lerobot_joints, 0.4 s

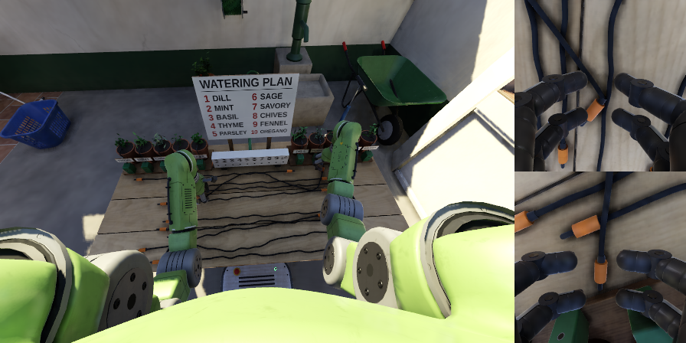R joints 20 10 39 54 134 128 45, 540 -364 41, 0 0 -100, 36 93 0, 29, tips 19 -25 131, 18 20 131, -18 20 131, -18 -20 131. L joints 5 -20 47 84 124 145 123, 431 220 46, 0 -2 -100, -100 -9 0, 22, tips 18 19 146, 18 -19 147, -18 -19 146, -18 19 146. Torso joints 725. Base. Camera 102 -5 757, 53 -3 -85, -6 -100 0
{"right_j1.pos": 19.9, "right_j2.pos": 10.2, "right_j3.pos": 38.9, "right_j4.pos": 53.6, "right_j5.pos": 134.1, "right_j6.pos": 128.1, "right_j7.pos": 45.2, "right_grip.pos": 23, "right_thumb_x.pos": 18.6, "right_thumb_y.pos": -24.6, "right_thumb_z.pos": 130.8, "right_index_x.pos": 18.4, "right_index_y.pos": 20.3, "right_index_z.pos": 130.6, "right_middle_x.pos": -18.4, "right_middle_y.pos": 20.4, "right_middle_z.pos": 130.7, "right_ring_x.pos": -18.4, "right_ring_y.pos": -20.5, "right_ring_z.pos": 130.6, "left_j1.pos": 4.5, "left_j2.pos": -20.0, "left_j3.pos": 47.4, "left_j4.pos": 84.0, "left_j5.pos": 123.5, "left_j6.pos": 145.0, "left_j7.pos": 123.1, "left_grip.pos": 17, "left_thumb_x.pos": 18.1, "left_thumb_y.pos": 18.9, "left_thumb_z.pos": 146.2, "left_index_x.pos": 18.4, "left_index_y.pos": -19.1, "left_index_z.pos": 146.6, "left_middle_x.pos": -18.4, "left_middle_y.pos": -19.1, "left_middle_z.pos": 146.2, "left_ring_x.pos": -18.4, "left_ring_y.pos": 18.9, "left_ring_z.pos": 146.4, "t1.pos": 724.6, "forward.pos": 0.0, "left.pos": 0.0, "turn_left.pos": 0.0}

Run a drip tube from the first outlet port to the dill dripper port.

{"right_j1.pos": 19.9, "right_j2.pos": 11.8, "right_j3.pos": 37.7, "right_j4.pos": 51.6, "right_j5.pos": 134.3, "right_j6.pos": 128.0, "right_j7.pos": 44.3, "right_grip.pos": 18, "right_thumb_x.pos": 18.6, "right_thumb_y.pos": -20.6, "right_thumb_z.pos": 129.5, "right_index_x.pos": 18.4, "right_index_y.pos": 16.0, "right_index_z.pos": 129.3, "right_middle_x.pos": -18.4, "right_middle_y.pos": 16.1, "right_middle_z.pos": 129.4, "right_ring_x.pos": -18.4, "right_ring_y.pos": -16.2, "right_ring_z.pos": 129.4, "left_j1.pos": 4.6, "left_j2.pos": -20.0, "left_j3.pos": 47.4, "left_j4.pos": 84.0, "left_j5.pos": 123.5, "left_j6.pos": 145.0, "left_j7.pos": 123.1, "left_grip.pos": 17, "left_thumb_x.pos": 18.1, "left_thumb_y.pos": 19.0, "left_thumb_z.pos": 146.2, "left_index_x.pos": 18.4, "left_index_y.pos": -19.2, "left_index_z.pos": 146.5, "left_middle_x.pos": -18.4, "left_middle_y.pos": -19.2, "left_middle_z.pos": 146.2, "left_ring_x.pos": -18.4, "left_ring_y.pos": 19.1, "left_ring_z.pos": 146.3, "t1.pos": 724.6, "forward.pos": 0.0, "left.pos": 0.0, "turn_left.pos": 0.0}
